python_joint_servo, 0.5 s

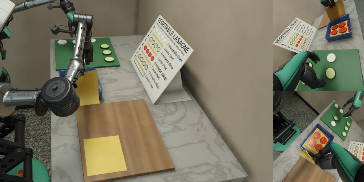R joints 112 31 -72 101 105 -100 -15, 439 -56 167, -1 -44 -90, 2 90 -44, 0, tips 15 42 125, 25 48 125, 7 50 126, -10 43 56, -22 41 51. L joints 83 89 -54 101 117 -77 -41, 478 383 120, 1 0 -100, -60 80 -1, 63, tips 15 -8 124, 23 -86 125, 6 -86 125, -10 -40 66, -21 -39 59. Torso joints 160. Base. Camera 317 -1045 771, 28 77 -57, 95 -30 6
right.servo_j([1.953, 0.544, -1.249, 1.763, 1.832, -1.743, -0.254])
right.gripper.move(0.000)
right.move_thumb(0.015, 0.042, 0.125)
right.move_index(0.025, 0.048, 0.125)
right.move_middle(0.007, 0.050, 0.126)
right.move_ring(-0.010, 0.043, 0.056)
right.move_little(-0.022, 0.041, 0.051)
left.servo_j([1.449, 1.555, -0.937, 1.758, 2.038, -1.338, -0.713])
left.gripper.move(0.063)
left.move_thumb(0.015, -0.008, 0.124)
left.move_index(0.023, -0.086, 0.125)
left.move_middle(0.006, -0.086, 0.125)
left.move_ring(-0.010, -0.040, 0.066)
left.move_little(-0.021, -0.039, 0.059)
torso.move(0.160)
base.move(0.000, 0.000, 0.000)

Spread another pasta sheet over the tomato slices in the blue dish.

right.servo_j([1.937, 0.403, -1.307, 1.702, 1.765, -1.719, -0.203])
right.move_thumb(0.018, 0.071, 0.110)
right.move_index(0.020, 0.036, 0.120)
right.move_middle(0.004, 0.033, 0.116)
right.move_little(-0.021, 0.041, 0.052)
left.move_thumb(0.015, -0.007, 0.124)
left.move_ring(-0.010, -0.040, 0.067)
